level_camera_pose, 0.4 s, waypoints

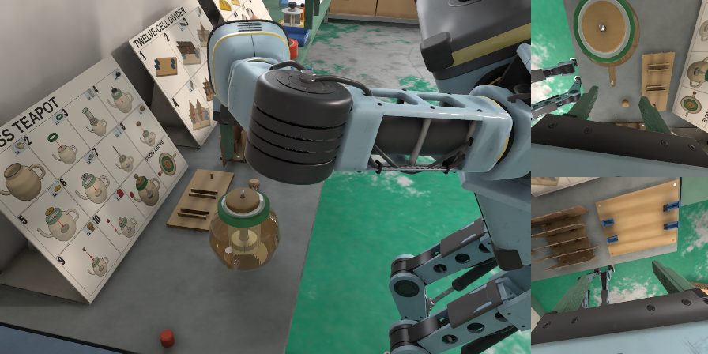R 118 337 1176, 0 100 0, 23 0 97, 110. L -33 457 706, 0 100 -1, -88 1 48, 72. Base. Camera 1409, 0 58 82, 100 0 0
R530584544500600500523500597110 L492614427500600499412501548072 B500500500

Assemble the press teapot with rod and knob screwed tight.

L493637451500600500401500516072
